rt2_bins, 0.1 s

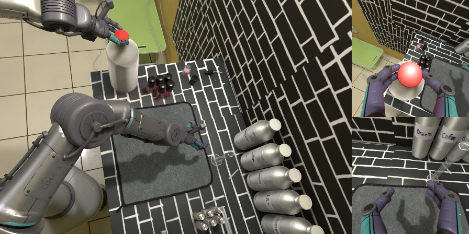R 452 -393 890, 53 -53 -67, -62 -78 12, 49, tips 0 -31 96, 8 30 97, -8 30 97. L 506 -68 1050, 61 -38 -70, -45 -89 8, 31, tips 0 22 96, 8 -21 97, -8 -21 96. Camera 192 -315 1545, 38 3 -92, 51 -84 19

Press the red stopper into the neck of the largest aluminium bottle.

0 128 128 128 128 128 128 103 128 128 128 128 128 128 128 128 128 128 128 127 131 127 128 207 128 128 128 128 128 128 128 128 128
